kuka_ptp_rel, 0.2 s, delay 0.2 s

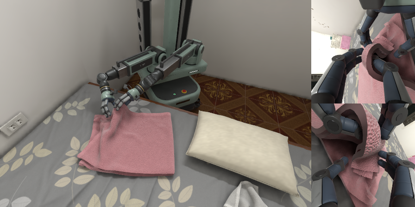R joints 69 92 51 62 -73 -40, 437 -607 63, 90 2 -43, 35 -63 70, 69, tips 0 -44 146, 12 42 147, -12 43 146. L joints -58 93 191 34 -21 -21, 449 -573 122, 32 -91 -25, -31 15 -94, 1, tips 0 12 146, 12 -5 147, -12 -7 148. Torso joints 83. Camera 1068 -612 775, -63 28 -73, 39 92 1

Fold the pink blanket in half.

R: PTP_REL {A1 0.69, A2 0.42, A3 0.8, A4 1.47, A5 -0.03, A6 -4.96}
R: GRIP(60.3)
R: SET_thumb({thumb_x 0.0, thumb_y 4.6, thumb_z 0.0})
R: SET_index({index_x 0.0, index_y -3.8, index_z -1.3})
R: SET_middle({middle_x 0.0, middle_y -4.5, middle_z 0.0})
L: PTP_REL {A1 0.03, A2 -0.22, A3 -0.1, A4 0.38, A5 0.16, A6 -0.41}
L: GRIP(0.0)
